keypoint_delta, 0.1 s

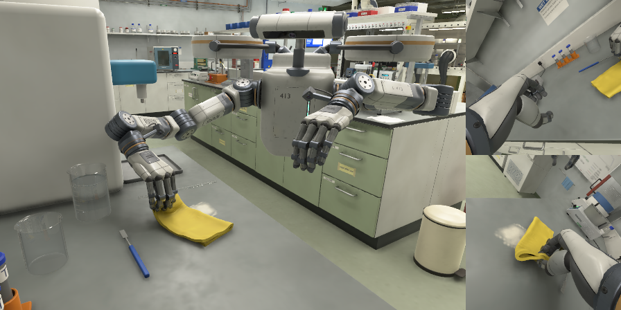R -165 361 699, 11 99 -9, 79 -14 -59, 1, tips 15 40 123, 20 57 125, 3 56 125, -13 51 122, -27 53 109. L 149 218 596, -27 91 -30, 62 40 67, 36, tips 15 -21 124, 21 -72 125, 4 -73 125, -12 -73 122, -28 -75 110. Camera 402, 0 32 95, 100 -1 0

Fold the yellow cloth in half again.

R495507503503499498496500503t502515494i500489496m500494498r500500500l500500500 L500500500t500500500i500500500m500501500r500500500l500500500
